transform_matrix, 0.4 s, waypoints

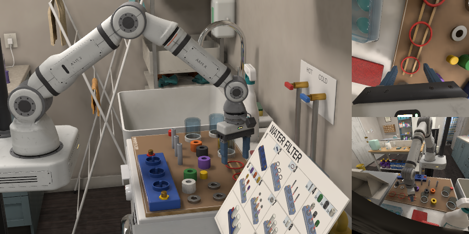R 685 -57 48, 0 0 -100, -89 -46 0, 70. Base. Camera 450 -1549 708, 3 94 -33, 100 -5 -3
matrix: 0.455 -0.890 -0.002 0.685 -0.890 -0.455 0.002 -0.057 -0.003 0.000 -1.000 0.048; gripper: 0.070
base: 0.000 0.000 0.000

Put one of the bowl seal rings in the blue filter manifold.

matrix: 0.456 -0.890 -0.001 0.685 -0.890 -0.456 0.002 -0.057 -0.002 0.000 -1.000 0.032
